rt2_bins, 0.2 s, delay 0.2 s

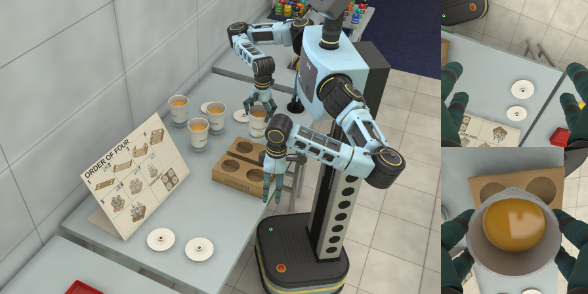R 263 -69 254, 1 -1 -100, -75 66 -1, 68, tips 19 -43 131, 19 41 131, -19 42 130, -19 -43 130. L 319 399 335, 0 0 -100, 25 97 0, 104, tips 19 60 131, 19 -60 131, -19 -60 131, -19 60 131. Base. Camera 602 1322 1325, -10 -74 -66, -99 13 0

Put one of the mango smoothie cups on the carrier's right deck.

0 123 133 115 128 129 133 135 128 128 128 128 128 128 128 128 128 128 128 128 128 128 128 128 128 128 19 128 128 128 128 128 128 128 128 128 128 128 128 128 128 128
